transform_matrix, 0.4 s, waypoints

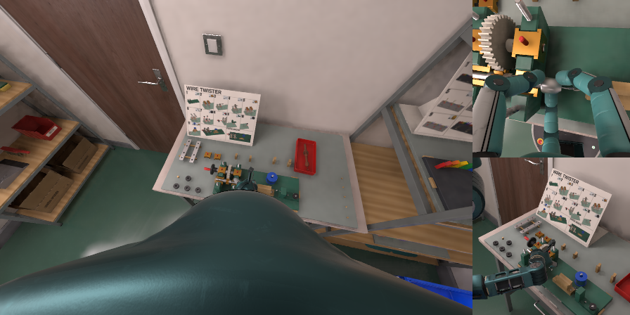R 374 -9 82, 57 15 -81, -41 -80 -44, 19, tips 0 -19 151, 14 8 151, -16 9 152. Base. Camera 96 5 824, 50 3 -87, 7 -100 0
matrix: 0.714 -0.412 0.566 0.374 -0.581 -0.800 0.150 -0.009 0.391 -0.436 -0.810 0.082; gripper: 0.019; thumb: 0.000 -0.019 0.151; index: 0.014 0.008 0.151; middle: -0.016 0.009 0.152
base: 0.000 0.000 0.000

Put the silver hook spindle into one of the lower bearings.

matrix: 0.713 -0.409 0.569 0.374 -0.578 -0.802 0.149 -0.011 0.396 -0.435 -0.809 0.082; gripper: 0.021; thumb: 0.000 -0.020 0.151; index: 0.015 0.008 0.151; middle: -0.017 0.009 0.152
